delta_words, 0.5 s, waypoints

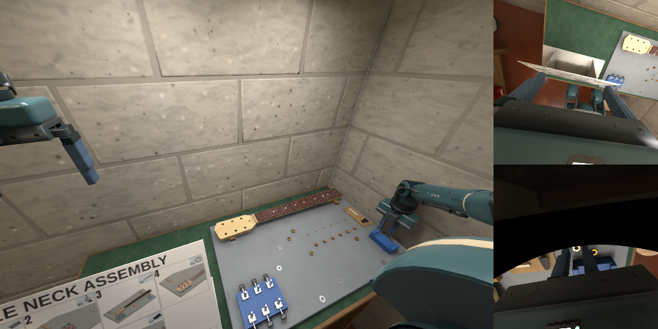R 556 573 421, 0 100 0, 45 0 -89, 22. L -314 160 198, 0 100 0, 93 0 37, 110. Base. Head -22 32. Camera 609, 0 53 85, 100 0 0

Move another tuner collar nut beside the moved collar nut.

R down 12 tipaway 0 L right 0 B500500500
